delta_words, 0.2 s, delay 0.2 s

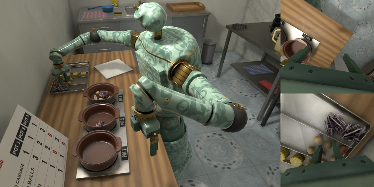R -554 765 1173, 0 100 0, -64 0 -77, 32. L 11 541 455, 0 100 0, 45 0 -89, 110. Base. Camera 794, -1 60 80, 100 1 0

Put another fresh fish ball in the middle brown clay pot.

R down 8 near 1 B500500500
